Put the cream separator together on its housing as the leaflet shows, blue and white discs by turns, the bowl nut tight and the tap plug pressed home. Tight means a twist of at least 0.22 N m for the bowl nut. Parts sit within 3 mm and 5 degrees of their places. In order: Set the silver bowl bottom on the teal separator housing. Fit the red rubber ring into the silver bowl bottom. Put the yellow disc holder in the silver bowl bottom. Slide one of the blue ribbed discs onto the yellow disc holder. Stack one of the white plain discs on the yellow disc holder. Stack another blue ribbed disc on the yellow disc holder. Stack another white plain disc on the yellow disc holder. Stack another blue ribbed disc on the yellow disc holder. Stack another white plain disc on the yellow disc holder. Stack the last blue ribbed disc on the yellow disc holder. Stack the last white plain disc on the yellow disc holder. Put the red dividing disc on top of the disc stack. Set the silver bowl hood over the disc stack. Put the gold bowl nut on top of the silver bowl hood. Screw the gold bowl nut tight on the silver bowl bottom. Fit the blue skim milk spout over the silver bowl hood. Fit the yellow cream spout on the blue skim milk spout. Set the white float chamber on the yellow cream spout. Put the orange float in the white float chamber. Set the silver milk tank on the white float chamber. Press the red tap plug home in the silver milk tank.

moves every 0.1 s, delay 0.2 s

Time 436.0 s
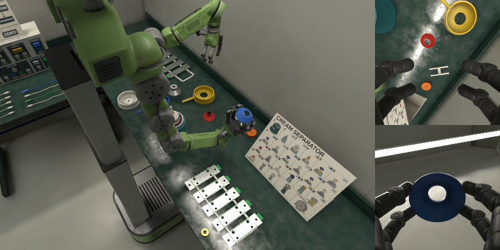C550 R558692419529407478558536427060t519462646i518538646m482537646r482462646e479712404 L530688516499600501547500589057t519537637i518463637m482463637r482536637e460651495

R492499521490494497500i502480496m502481496r502520496
R491500521490494496500i502480496m502481496r502520496
R490501523490493496500i502480496m502481496r502520496
R490502522490494497500i502480496m502481496r502520496
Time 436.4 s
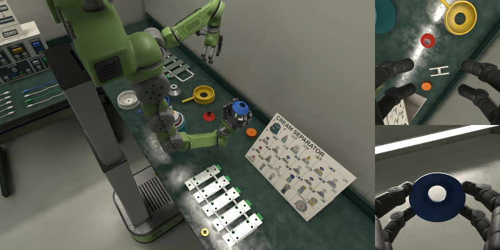C550 R555691429526404493565523428060t519462646i518538646m482537646r482462646e479712404 L530688516499600501547500589057t519537637i518463637m482463637r482536637e460651495

R491503521490494497500i502480496m502481496r502520496
R490504521490494497500i502480496m502481496r502520496
R490504522490493497500i502480496m502481496r502520496
R489505521490493497500i502480496m502481496r502520496
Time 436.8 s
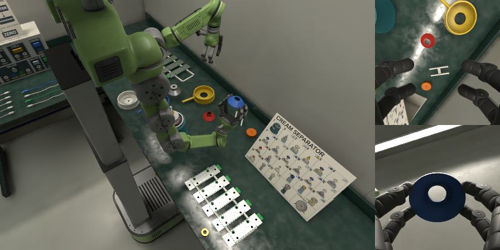C550 R551692438522403509572510432060t519462646i518538646m482537646r482462646e479712404 L530688516499600501547500589057t519537637i518463637m482463637r482536637e460651495

R489505520491493497500i502480496m502481496r502520496
R487507519491493497500i502480496m502481496r502520496
R486508520490493497500i502480496m502481496r502520496
R486508520490493497500i502480496m502481496r502520496
